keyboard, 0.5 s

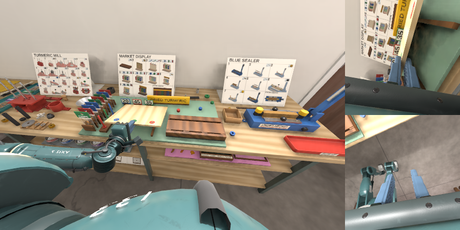R 409 157 153, 0 100 0, 97 0 -24, 35. L -190 395 375, 10 25 96, -2 97 -25, 8. Base. Head 14 42. Camera 489, 0 67 74, 100 0 0

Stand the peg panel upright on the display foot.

L> d20 r66 w21 k13 j1 x8
